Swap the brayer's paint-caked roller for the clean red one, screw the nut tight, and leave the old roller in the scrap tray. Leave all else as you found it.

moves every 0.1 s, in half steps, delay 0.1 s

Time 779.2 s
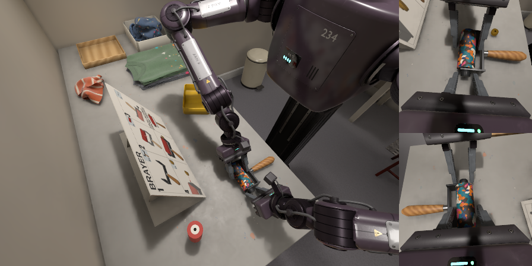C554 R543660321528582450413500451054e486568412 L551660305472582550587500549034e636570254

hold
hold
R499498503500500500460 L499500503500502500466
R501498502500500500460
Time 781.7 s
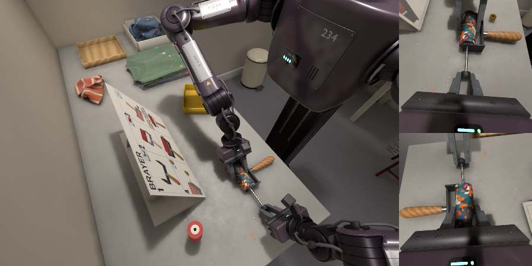C554 R543661320528582450413500451043e487569412 L561661288472581551588499548020e644562255

L525498456
L520498465
L514498479
L507498492
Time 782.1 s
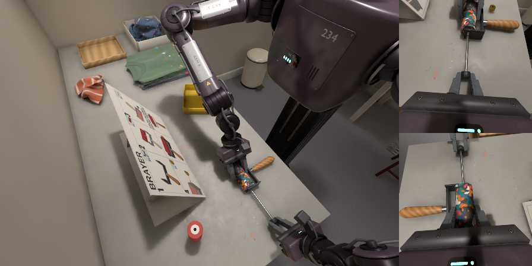C554 R543661320528582450413500451043e487569412 L565661280472581551588499548020e646560256

L504498498
hold
hold
R499494503
R499486503
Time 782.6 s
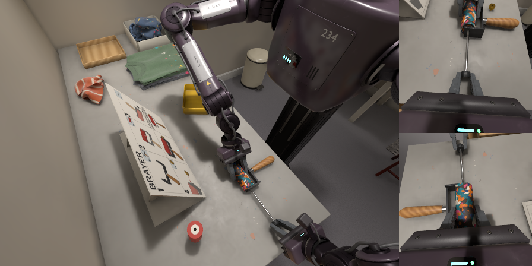C554 R543661321528582450413500451043e487568412 L566661279472581551588499548020e646560256

R501470502
R502456504
R499446507
R496440513
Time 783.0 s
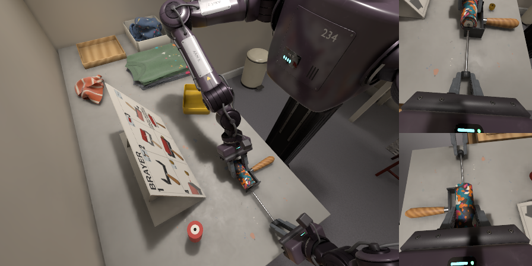C554 R543654321528582450413499451043e486564414 L566661279472581551588499548020e646560256

R489448535500502500500
R480460557e498468562
R472470577501504497500e502468584
R468478588502506499500
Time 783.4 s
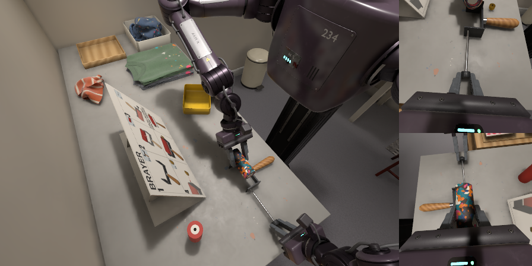C554 R539643330527582449412500453043e485556428 L566660279472581551588499548020e646559256

R466484591500508500500
R467486590500510500500
R466488591500510500500
R466492591503510501500
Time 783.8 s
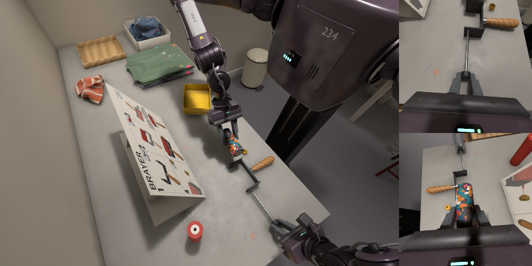C554 R531640349524582448409500459043e492554455 L566660280472581551588499548020e646559256

R466492591503512501500
R466494591500512500500
R465498590500514500500
R466502591502514499500
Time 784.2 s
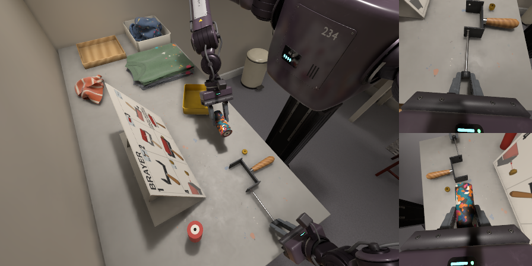C554 R523638369518582446405500468043e511555480 L566660280472581551588499548020e646559256

R464502592500514500500
R463504590500516500500
R464508592500516500500e609514543
R463508590500516500500e603512531
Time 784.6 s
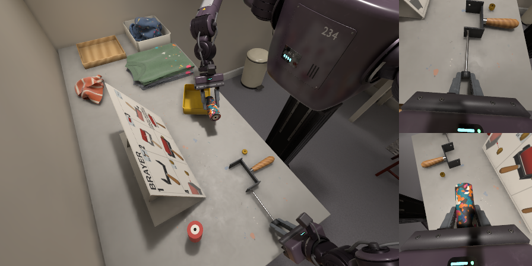C554 R516639387513582445403500477043e531557492 L566660280472581551588499548020e646559256

R463510590500518500500e589504520
R463512590500518500500e573496512
R466514589500518500500e566498507
R469514581500518500500e553498502
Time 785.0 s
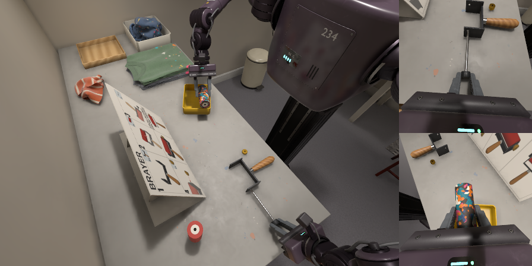C554 R507641409505582443400500492043e556558497 L566660280472581551588500548020e646560256

R475512562500514500500
R484508539500508500500
R492502520500504500500
hold
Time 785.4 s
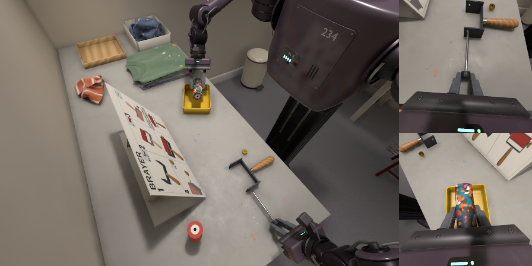C554 R502644420500582443400500501043e561557497 L566660280472581551588500548020e646560256

hold
hold
R503500501
R503502501
R502510499
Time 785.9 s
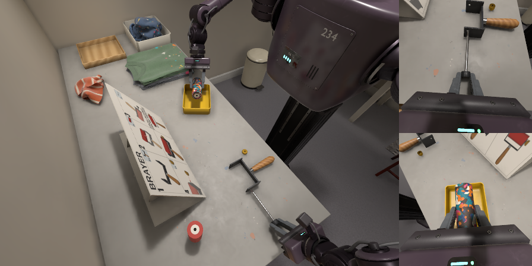C554 R502644421500582443400500501043e561557497 L566660280472581551588499548020e646560256

R502524499
R502542499
R502556499
R503556501e458490497
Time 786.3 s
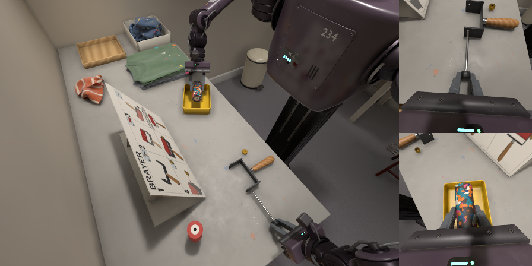C554 R502651420500582443400501501043e555557497 L566660280472581551588499548020e646560256

R503544501e460488496
R503526501e468488498
R503512501499500503519e481488498
Re489490501
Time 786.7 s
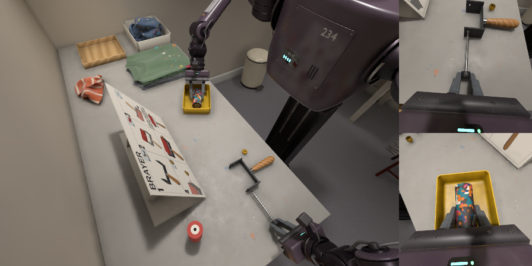C554 R502660420500582442400500501043e548554496 L566660280472581551588499548020e646560256

R502502499500500500500
L500500500
hold
R500500500
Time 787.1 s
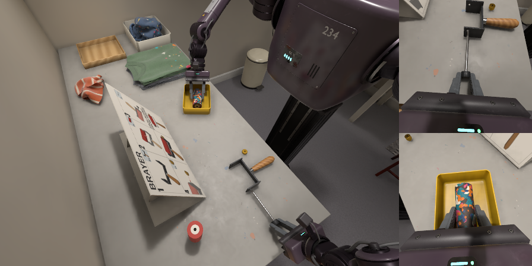C554 R503660420499582443400500501059e547554496 L566661280472581551588499548020e645560256

hold
hold
hold
R501488502
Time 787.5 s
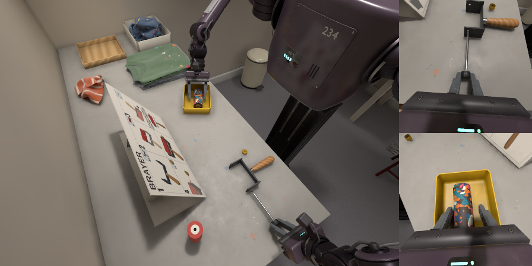C554 R502660420499582442400500501062e547554496 L566660280472581551588499548020e646560256

R501476502
R503462496
R504450487500500500506
R505450470500502500500
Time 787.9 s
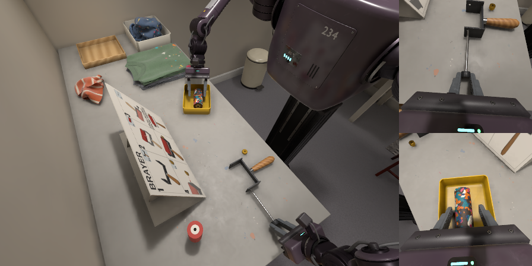C554 R502654419499582442400500501062e551553497 L566660280472581551588499548020e646560256

R507458452
R508474431500504500500e475512499
R508486418500506500500e453518495
R509490411498508501500e438516489
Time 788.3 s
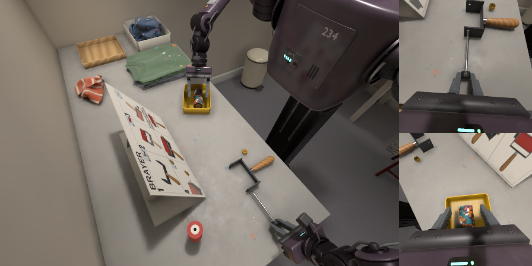C554 R504646405498582443400500504068e547554496 L566661280472581551588499548020e646560256

R510490410498508501500e426512482
R510492410499510503500
R509490411499510503500
R510490410498512501500
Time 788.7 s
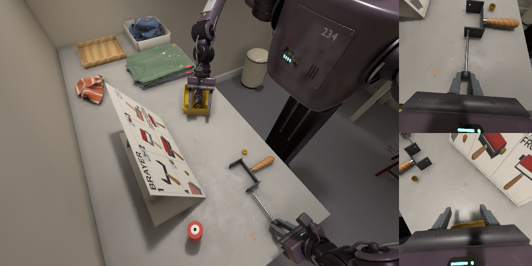C554 R505645387493582443401499511068e534556493 L566660280472581551588500548020e646560256

R509488408498512501500
R509488411498514501500
R509486411499514503500
R509486411499514503500e402502395
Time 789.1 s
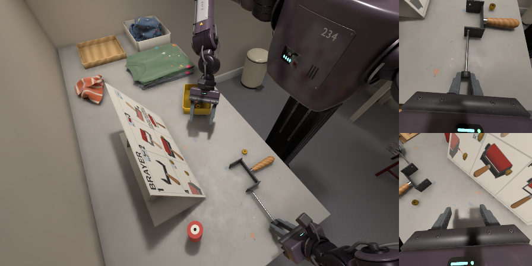C554 R507642364486581443402498522068e505558474 L566661280472581551588499548020e646560256

R509484411496516502500e415500386
R509484411496516502500e428502380
R509482411496516502500e442502372
R509480411496516502500e456498368
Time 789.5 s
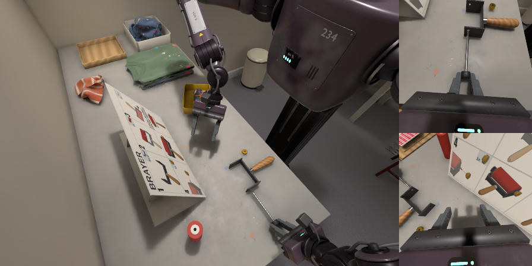C554 R509639343478580444406498533068e489558447 L566661279472581551588499548020e646560256

R509480411496518502500
R509482411496518502500
R509484412496518502500
R509484412495518503500
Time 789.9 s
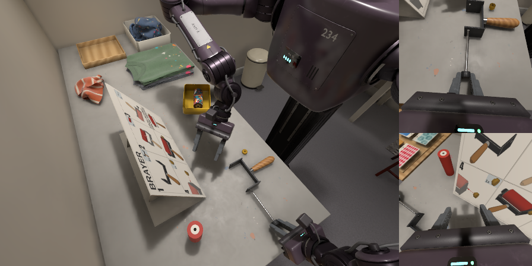C554 R510635323470578445411497545068e485559419 L566661279472581551588499548020e646560256

R509486411495520503500
R508490413495520503500
R508494413493520504500
R508500413493520504500
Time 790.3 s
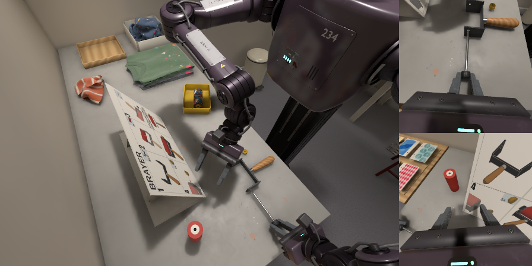C554 R512634303460575447419498558068e490563395 L566661279472581551588499548020e646560256

R506504414493520504500
R506512423492518502500
R505514435492514502500
R504512455495510503500
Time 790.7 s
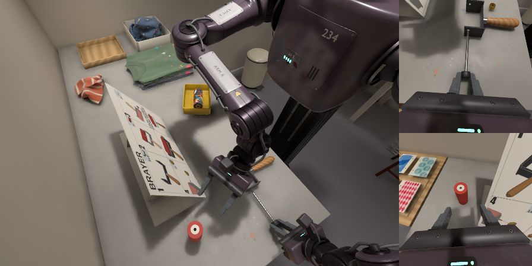C554 R513636285452572450428500569068e500567378 L566661279472581551588499548020e646560256

R503506474496508502500
R500502491
R500500500498500501500
hold
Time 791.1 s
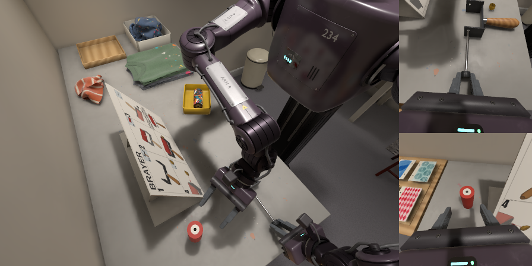C554 R513637281450571451430500572068e503569375 L566661279472581551588499548020e646560256

hold
hold
hold
R494506501
R487514496
